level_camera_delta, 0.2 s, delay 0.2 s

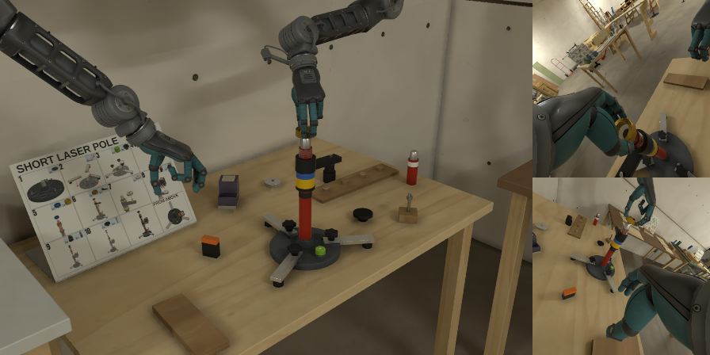R -206 541 1116, 0 100 0, 98 0 19, 66, tips 15 6 124, 24 87 125, 7 87 125, -10 41 66. L 79 468 1265, 3 100 1, -18 0 98, 41, tips 16 -17 124, 24 -72 125, 6 -74 125, -10 -43 56. Base. Camera 805, -1 42 91, 100 2 0

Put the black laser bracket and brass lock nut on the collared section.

R500500500500500500501t500500500i500501500m500501500r500500500 L501509499500500500485t502478496i498510499m500510497r500500500 B500500500
